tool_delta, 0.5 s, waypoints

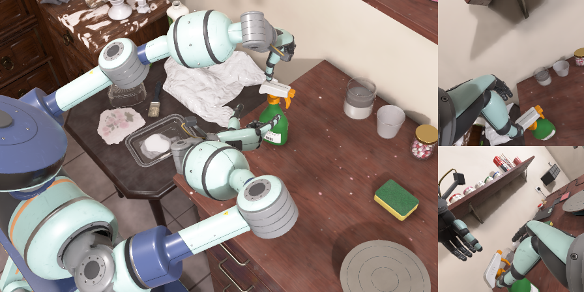R 21 1055 893, 41 17 90, 91 -4 -41, 57, tips 15 -3 125, 15 96 126, 6 43 74, -10 40 66. L 75 996 993, -5 100 4, -56 0 -83, 66, tips 15 -6 124, 21 -87 125, 4 -87 126, -13 -87 122. Camera 1286, -6 80 60, 100 7 0

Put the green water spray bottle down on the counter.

R500500500500500500501t500500500i500500500m500500499r500500499 L500499501500500500504t500501500i500497500m500498500r500498500
